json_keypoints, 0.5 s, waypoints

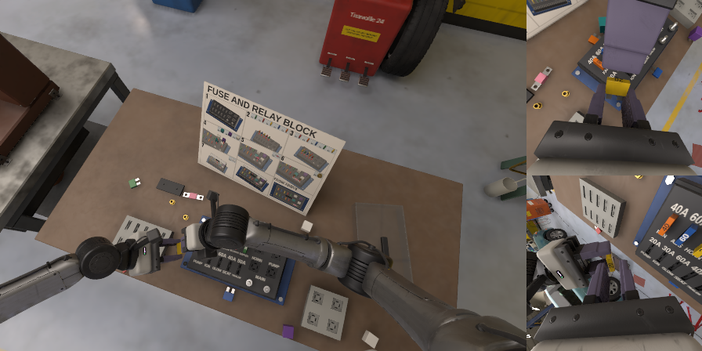R 316 156 1010, 1 67 -74, -3 -74 -67, 19. L 314 209 975, 0 -70 -71, -100 0 0, 28. Base. Head -11 69. Camera 215 -11 1660, 36 -7 -93, -20 -98 0
{"right": {"points": [315.4, 75.2, 1098.6, 316.9, 170.4, 1023.1, 315.9, 141.8, 997.0]}, "left": {"points": [314.5, 293.0, 1060.8, 290.5, 208.7, 975.4, 338.4, 208.7, 975.4]}, "base": [0.0, 0.0, 0.000], "head": [-0.197, 1.199]}

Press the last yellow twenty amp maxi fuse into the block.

{"right": {"points": [313.9, 74.7, 1098.0, 314.5, 173.0, 1026.4, 314.7, 145.5, 999.1]}, "left": {"points": [314.4, 292.2, 1061.1, 304.4, 207.9, 975.6, 324.4, 207.9, 975.6]}, "base": [-0.1, 0.0, 0.000], "head": [-0.198, 1.199]}
